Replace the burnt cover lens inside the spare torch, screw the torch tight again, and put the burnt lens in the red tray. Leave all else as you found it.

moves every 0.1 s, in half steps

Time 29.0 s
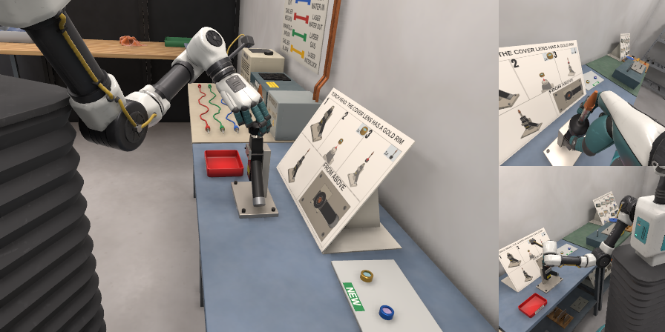C526 R509576465533592519552500414043t515517625i524576626m506576625r490540566l478539559e440560414

R494496500500512500500
hold
hold
hold
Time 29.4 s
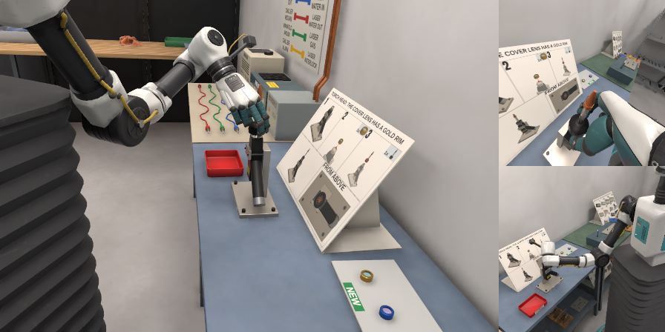C526 R509576465534592518547500412043t515517625i524576626m506576625r490540566l478539559e440559415

R497498500500498500500t500506500i500494500m500496501
R499498499500496500500
R497498497500494500500t500506500i499494500m500495500
R497498497500492500500t500505499i499497499m500498499
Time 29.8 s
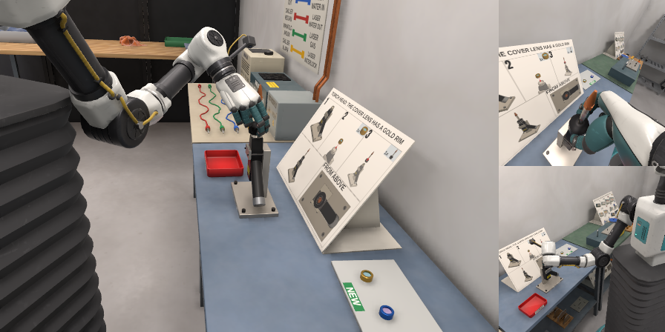C526 R509576465533592519550500413037t515520625i524572626m506572626r490540566l478539559e440559415

R497498497500484500500t501515496i499493498m500494497r500500498l501500498
R497498497500470500500t501524493i499488497m500490496r500500497
R500496494500444500500t501527492i498486497m500488496l501501497
R501496493500420500500r500500497
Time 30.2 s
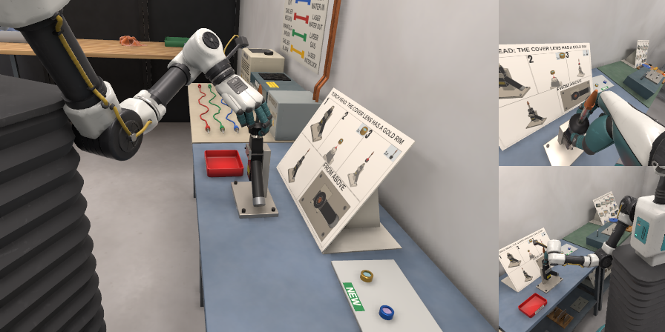C526 R509577465525593528573500432034t516523624i524572625m506571625r490540563l479540557e439563408

R504496493500402500500r500500497l501500498
R504496493500390500500r500500497l500500498
R504496496500392500500r500500497l500500498
R504496499501398499500
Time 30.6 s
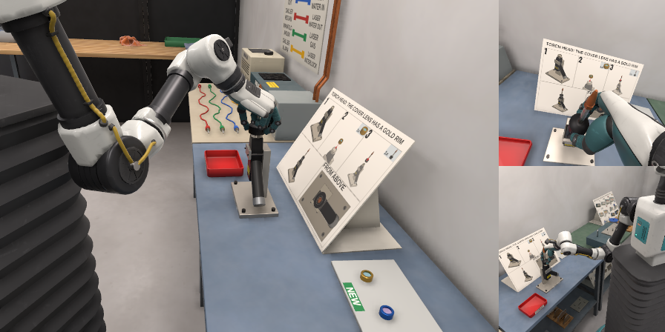C526 R509577464500593537600500501034t516523624i524572625m506571625r491540560l479540554e446568386

R506496500501404499500r500501497l500501498
R504496501500406500500
R504496504500410503500
R503496506500412503500t500525493m500489497r499501498l500501498
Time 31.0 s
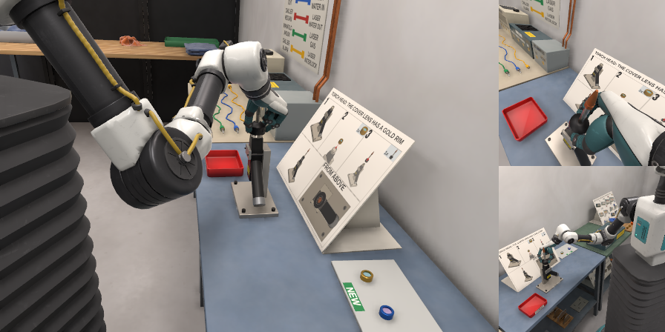C526 R510577464476593529577500563034t516523624i524572626m506571625r491541557l479541552e471558364

R503496506501414501500
R503496506501414501500
R503498506499416501500r500502499
R503498509499414501500
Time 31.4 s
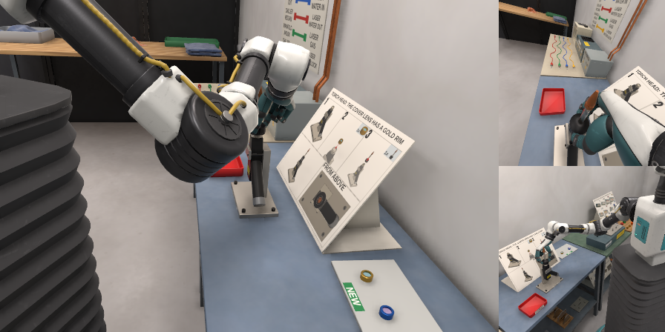C526 R510576464464593509525501597034t515523624i524572626m506572625r490543556l478542551e486545364

R501498507501412501500
R501498507501406501500
R499498507500404500500
R497498508500410500500
